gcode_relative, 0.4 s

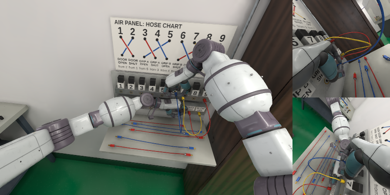R 813 1 301, 26 -12 -96, -26 95 -19, 0, tips 24 45 133, 27 72 136, 8 56 78. L 910 -31 104, 38 -47 -80, -42 68 -60, 0, tips 24 -43 133, 27 -71 135, 8 -56 78. Base. Camera 276 -102 708, 70 35 -63, 48 -88 4

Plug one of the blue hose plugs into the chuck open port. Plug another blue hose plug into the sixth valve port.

T2 G91 G1 X2.4 Y-3.7 Z-3.2
T2 M100 (thumb) -0.1 -1.2 -0.5
